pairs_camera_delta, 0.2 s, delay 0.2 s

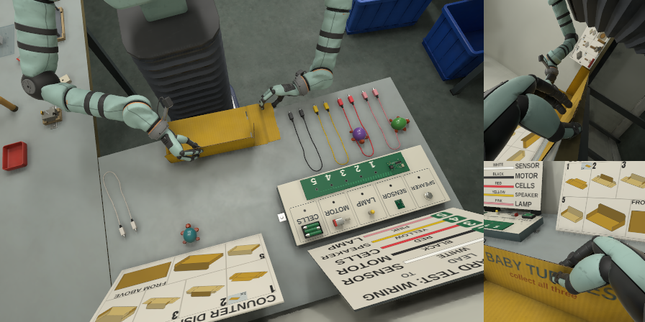R -131 -33 841, 75 11 66, 19 91 -37, 0, tips 15 35 103, 18 43 106, 3 42 105. L 85 -189 959, -54 61 59, 77 7 64, 24, tips 13 -21 105, 18 -58 106, 4 -58 105. Base. Camera 853, -6 -33 -94

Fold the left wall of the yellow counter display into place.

R: position x=+1 y=+2 z=+10 rotation rx=+0.4 ry=-0.6 rz=+0.2 grip=+1 thumb thumb_x=+4 thumb_y=+36 thumb_z=-25 index index_x=-3 index_y=-28 index_z=-18 middle middle_x=+1 middle_y=-13 middle_z=-8 | L: position x=-13 y=-4 z=-22 rotation rx=+2.1 ry=+9.3 rz=-3.5 grip=+1 thumb thumb_x=+0 thumb_y=+0 thumb_z=+0 index index_x=+0 index_y=+1 index_z=+0 middle middle_x=+0 middle_y=+1 middle_z=+0 | base forward=+0 left=+0 turn_left=+0.0
